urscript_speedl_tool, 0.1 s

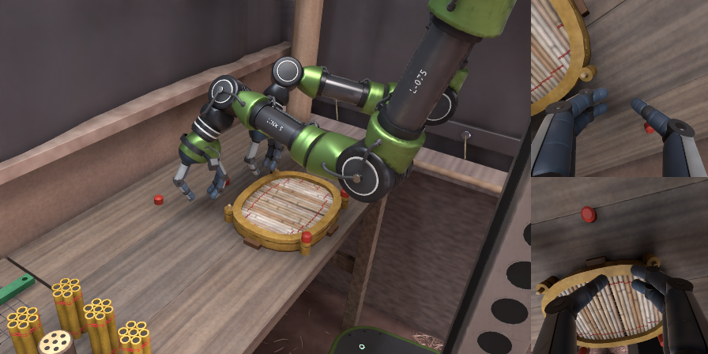R 26 602 1020, 1 100 0, 64 -1 77, 31, tips 0 -25 145, 12 24 146, -12 24 147. L -113 602 891, 1 100 0, -92 1 -40, 31, tips 0 25 145, 12 -24 146, -12 -24 146. Base. Camera 675, 3 53 85, 100 -5 0

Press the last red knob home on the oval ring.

speedl(in_tool([0.124, -0.062, 0.039, 0.00, 0.00, 0.00]), a=5) # right
rq_move(190) # right
set_thumb([0.000, 0.000, 0.000]) # right
set_index([0.000, 0.000, 0.000]) # right
set_middle([0.000, 0.000, 0.000]) # right
speedl(in_tool([-0.136, 0.123, 0.042, -0.06, -0.01, 0.08]), a=5) # left
rq_move(191) # left
set_thumb([0.000, 0.000, 0.000]) # left
set_index([0.000, 0.000, 0.000]) # left
set_middle([0.000, 0.000, 0.000]) # left
set_base([0.000, 0.000, 0.00])
